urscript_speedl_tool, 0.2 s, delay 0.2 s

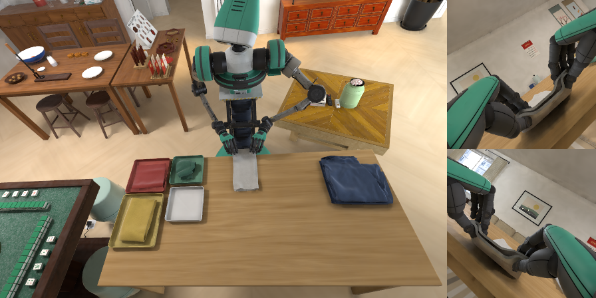R -28 1061 800, 33 65 -68, 28 -76 -59, 2, tips 15 39 126, 21 59 127, 3 54 128, -12 48 122, -27 49 109. L 76 1060 796, -34 66 -68, 29 76 59, 1, tips 16 -33 125, 24 -48 125, 4 -49 127, -13 -47 121, -28 -49 109. Base. Camera 1108, -7 79 61, 100 9 0

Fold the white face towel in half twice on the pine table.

speedl(in_tool([-0.019, 0.110, -0.053, 0.20, -0.02, -0.02]), a=5) # right
rq_move(255) # right
set_thumb([0.000, 0.000, 0.000]) # right
set_index([0.000, 0.000, 0.000]) # right
set_middle([0.000, 0.000, 0.000]) # right
set_ring([0.000, 0.000, 0.000]) # right
set_little([0.000, 0.000, 0.000]) # right
speedl(in_tool([-0.023, -0.116, -0.046, -0.23, 0.02, -0.02]), a=5) # left
rq_move(255) # left
set_thumb([0.000, 0.000, 0.000]) # left
set_index([0.000, 0.000, 0.000]) # left
set_middle([0.000, 0.000, 0.000]) # left
set_ring([0.000, 0.000, 0.000]) # left
set_little([0.000, 0.000, 0.000]) # left
set_base([0.000, 0.000, 0.00])
